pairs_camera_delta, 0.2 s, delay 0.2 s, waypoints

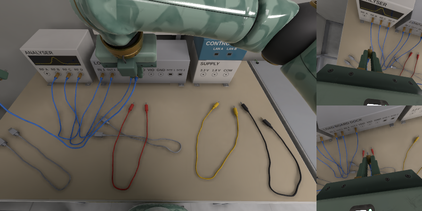R -58 -85 380, 1 22 98, 100 -1 -1, 11. L -420 -81 379, -1 23 97, 100 0 1, 11. Base. Head 0 54. Camera 472, 0 -59 -80

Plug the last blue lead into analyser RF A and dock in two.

R: position x=-7 y=+0 z=+0 rotation rx=-0.2 ry=-0.6 rz=-0.2 grip=-11 | L: position x=-6 y=+0 z=-1 rotation rx=+0.0 ry=-0.1 rz=+0.3 grip=-11 | base forward=+0 left=+0 turn_left=+0.0 | head pan=+0.0 tilt=-0.1
